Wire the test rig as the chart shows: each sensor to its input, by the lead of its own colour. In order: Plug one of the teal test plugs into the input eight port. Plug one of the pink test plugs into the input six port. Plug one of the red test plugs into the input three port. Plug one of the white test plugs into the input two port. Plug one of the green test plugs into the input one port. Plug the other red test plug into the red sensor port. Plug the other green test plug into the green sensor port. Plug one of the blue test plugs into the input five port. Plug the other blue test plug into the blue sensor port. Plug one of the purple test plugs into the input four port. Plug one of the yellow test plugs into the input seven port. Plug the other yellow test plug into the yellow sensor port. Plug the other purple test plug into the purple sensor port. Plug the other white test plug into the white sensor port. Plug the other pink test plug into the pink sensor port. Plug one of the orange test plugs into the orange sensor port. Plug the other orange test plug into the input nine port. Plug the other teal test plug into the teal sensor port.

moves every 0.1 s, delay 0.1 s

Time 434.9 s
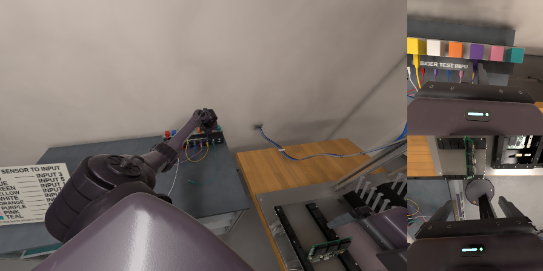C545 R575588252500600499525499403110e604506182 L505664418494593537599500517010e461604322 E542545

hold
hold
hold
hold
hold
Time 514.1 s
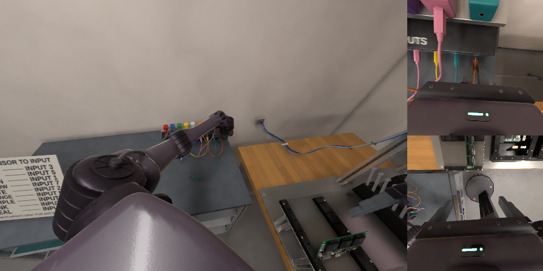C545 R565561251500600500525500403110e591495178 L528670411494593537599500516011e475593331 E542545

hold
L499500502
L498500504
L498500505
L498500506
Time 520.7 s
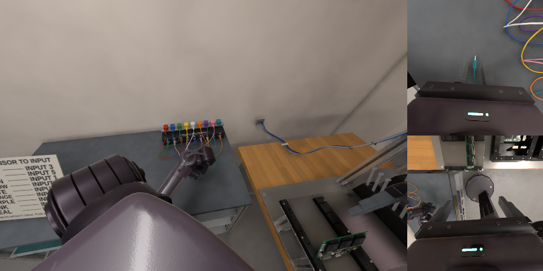C545 R565561251500600500525500403110e591495179 L483667342465593515538499593030e449626267 E542545

L499504499499500500500
L499508499
L499511500500499500500
L499514500500499500500
L499514500
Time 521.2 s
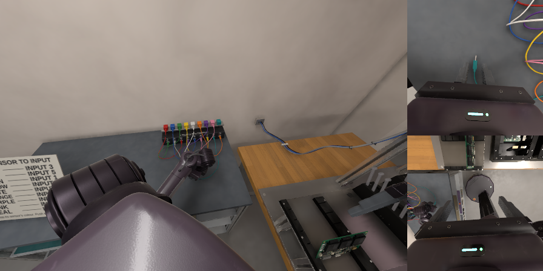C545 R565561251500600500525500403110e591495179 L483671342465593514537500593030e448626269 E542545

L500511499
L500508499
L500505499
L500503500
hold
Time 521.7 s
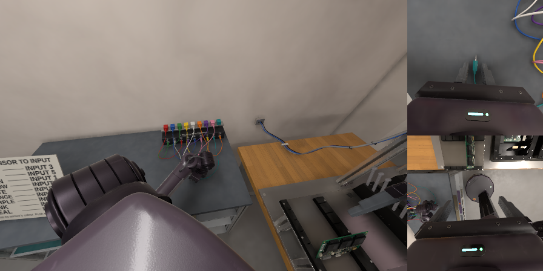C545 R565561251500600500525500403110e591495179 L483676342465593514537500593030e445626271 E542545

hold
L499499499500500500470
hold
hold
hold
hold
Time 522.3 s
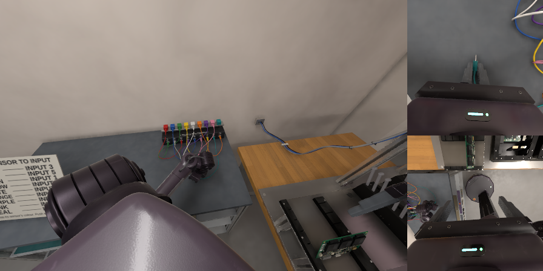C545 R565561251500600500525500403110e591495179 L483676342465593514537500593011e445626271 E542545

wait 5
L500500500
hold
hold
L499500500
hold
L499499500
L499497500501500500500
L499494500503500501500
L499489501507500502500
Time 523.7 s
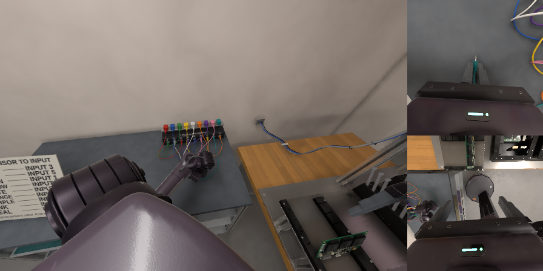C545 R565561251499600499525500403110e591495179 L483676343465592515537499593011e445626271 E542545

L500483504510500503500e478493514
L508477510510503503500e482492522
L518472517510506502500e496495526
L526471524507509500500
L530473529504512498500
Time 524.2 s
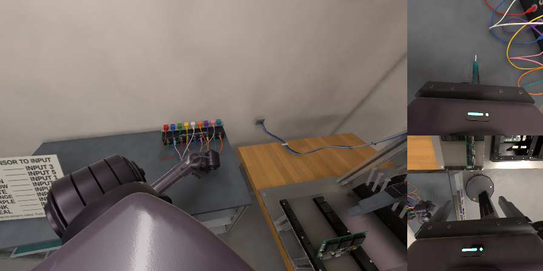C545 R565561251500600500525500403110e591495179 L489664349462587533543485589011e438623280 E542545

L533474529503513497500
L533474529503513497500
L532474528503513497500
L531475528502514498500
L530478529501515499500
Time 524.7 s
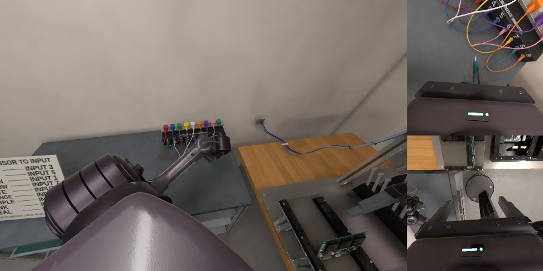C545 R565561251500600500525500403110e591495179 L506650365476586545562479575011e448623292 E542545

L529483531499515500500
L525488532498516502500
L520492532498516503500
L516496530497515505500
L513499528497515506500
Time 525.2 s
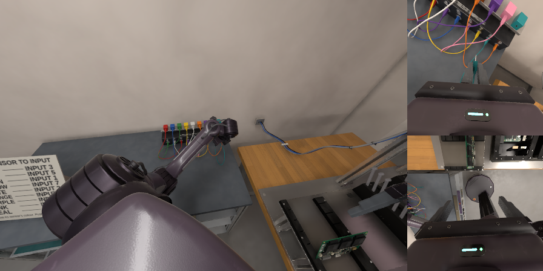C545 R565561251500600500525500403110e591495178 L520644383486587547582484554011e461618304 E542545

L510500527497515507500
L508501528497514508500e513477530
L509503528498514508500
L508504528498514508500
L507506531497513506500
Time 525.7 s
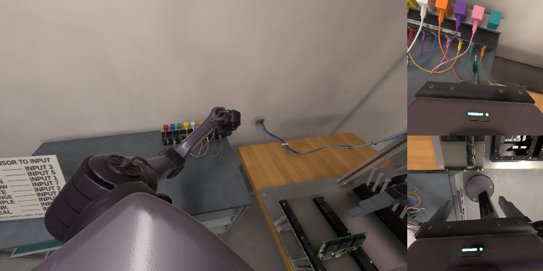C545 R565561251500600500525500403110e591495178 L526646401485588546596502527011e469605322 E542545

L505506535496512503500
L500506534494508498500
L497506529494503495500
L498505519495500495500
L499503511497500496500
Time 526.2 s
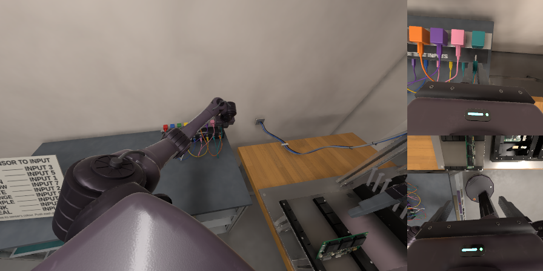C545 R565561251500600500525500403110e591495178 L527649417492592538599503516011e474592331 E542545

L500500504
L499499500
hold
hold
hold
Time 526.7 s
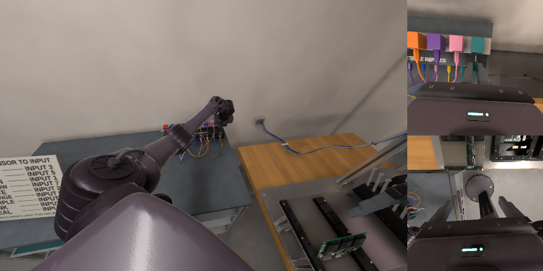C545 R565561251500600500525500403110e591495178 L527650419494593537599500515011e476589332 E542545

hold
L500498497
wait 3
L500499498
L501499499
L500498500
L500498501
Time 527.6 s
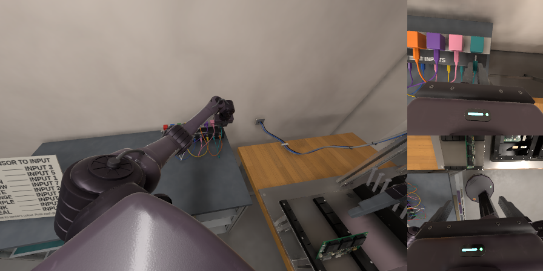C545 R565561251500600499525500403110e591495178 L527650419494593537599500515011e476589332 E542545

L499498501
L499498501
L499499502
L500499502
hold
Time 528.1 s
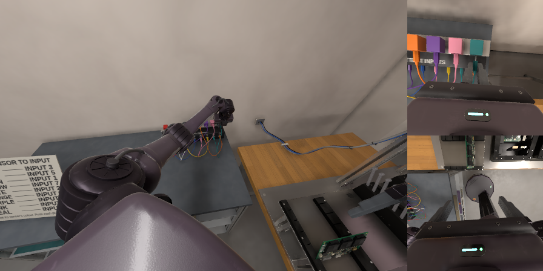C545 R565561251500600499525500403110e591495178 L527650421494593537599500515011e477588333 E542545

hold
hold
hold
L500499501
L499499504
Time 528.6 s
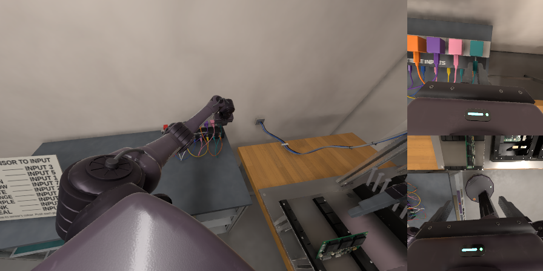C545 R565561251500600500525500403110e591495178 L527650422494593537599500516011e477587333 E542545

L499499506
L499499506
L499499506
L499499507
L499499508
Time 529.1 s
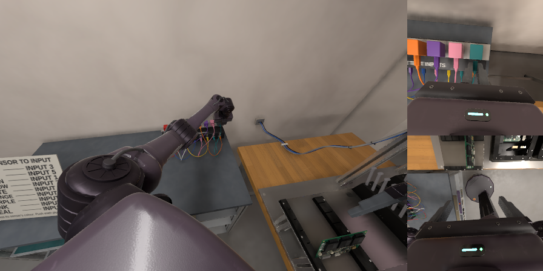C545 R565561251500600500525500403110e591495179 L526650424494593536599501516011e480584335 E542545

L499499506
L499499506
hold
hold
hold
L499499503
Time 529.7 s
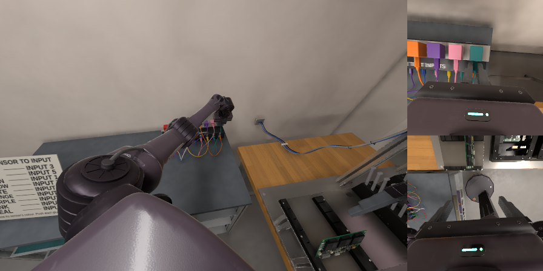C545 R565561251499600500525500403110e591495180 L526650425493593535599501516011e481583336 E542545

L500499500
L500499498
L500499496
L500499495
hold
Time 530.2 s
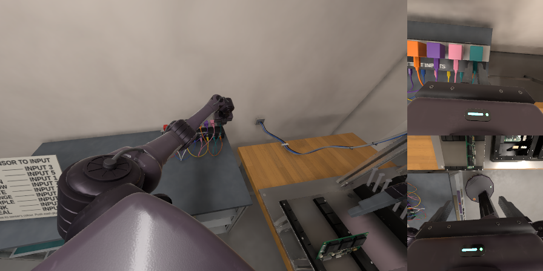C545 R565561251500600499525499403110e591495178 L526650423494593537599500516011e478586333 E542545

hold
hold
L500499495500500500519
hold
hold
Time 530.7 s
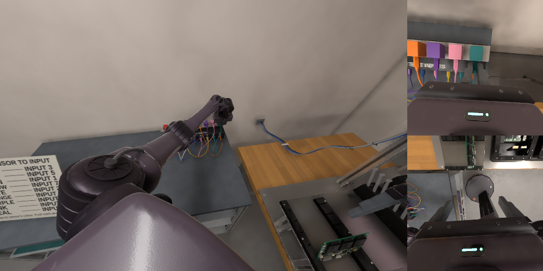C545 R565561250500600499525500403110e591495177 L526650423494592538599500516011e478586333 E542545

hold
hold
hold
hold
hold
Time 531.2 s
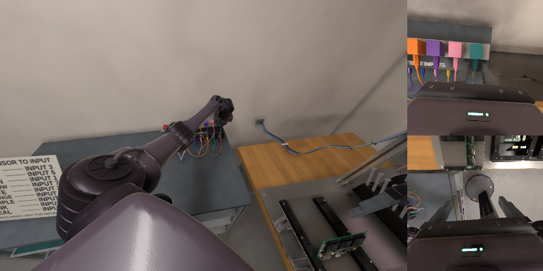C545 R565561251500600500525500403110e591495178 L526650423494593537599500516030e478586334 E542545

L500499498
L500498497
L499494497
L499489497
L499480496501500500500
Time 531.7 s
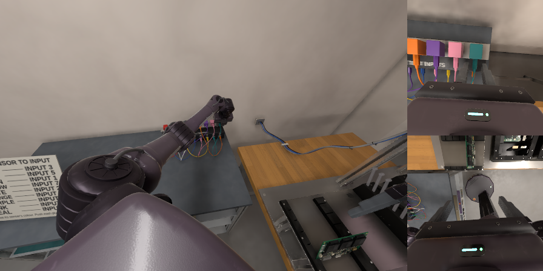C545 R565561251500600499525500403110e591495178 L527649423494593537599500516030e477587333 E542545

L497471494502500500509
L492466488504499500500e488506499
L485467481505499500523e484514495
L478474474505500500500
L473482469506500500536e486535478
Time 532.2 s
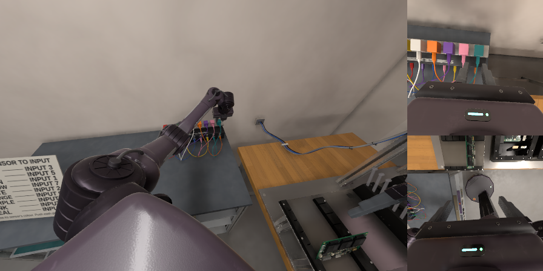C545 R565561250500600499525500403110e591495178 L523635418494590543599499516032e471591332 E542545

L471485467506500500500e492541467
L471487467506500500521e497541460
L471487467506499500500e498536458
L469486466505499500515e498531459
L469486466505499500500
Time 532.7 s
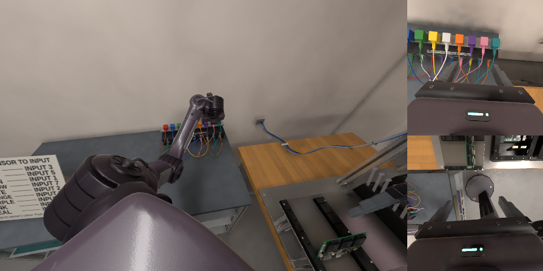C545 R565561251500600499525500403110e591495178 L508626402495584553599496516082e467612313 E542545

L469488466506499500511e491520462
L473489471505500500500e491516468
L478490477504500500503e496511475
L486493484
L492496490501499500500
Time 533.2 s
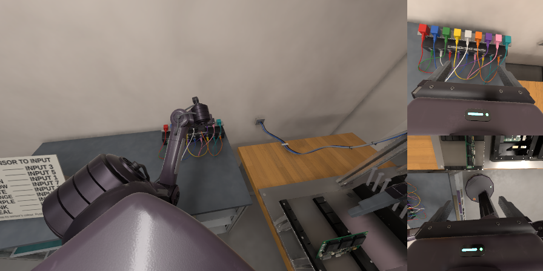C545 R565561251500600500525500403110e591495179 L493619386495579561599493516110e465623294 E542545

L496498495
hold
L499499499
hold
hold
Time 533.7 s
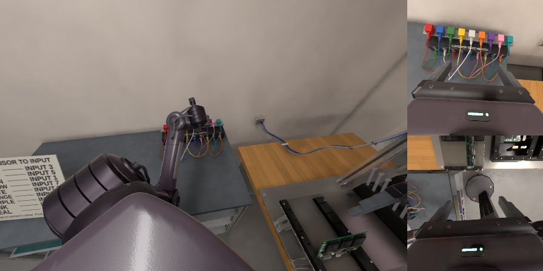C545 R565561251500600499525500403110e591495178 L491618384495578562598493517110e465624291 E542545

hold
hold
L500499499
hold
hold
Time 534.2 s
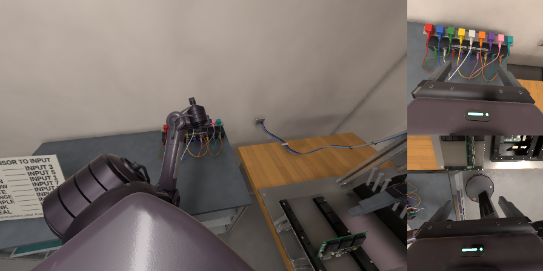C545 R565561251500600500525500403110e591495178 L491618384495578562598493517110e466624291 E542545

done
